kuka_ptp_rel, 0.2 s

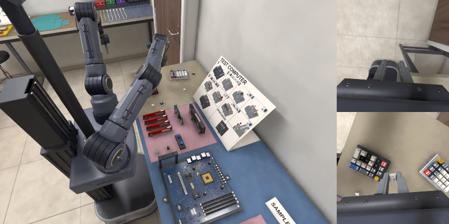R joints -46 82 36 30 -37 85 -59, 405 328 120, -10 16 -98, 84 55 0, 18. L joints 68 15 -22 79 6 66 0, 101 680 133, 0 0 -100, 100 -1 0, 29. Torso joints 505. Base. Camera 206 -588 770, 18 64 -74, 95 -30 -2

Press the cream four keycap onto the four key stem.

R: PTP_REL {A1 -1.62, A2 1.36, A3 1.83, A4 0.22, A5 -0.42, A6 2.74, A7 -17.96}
R: GRIP(15.6)
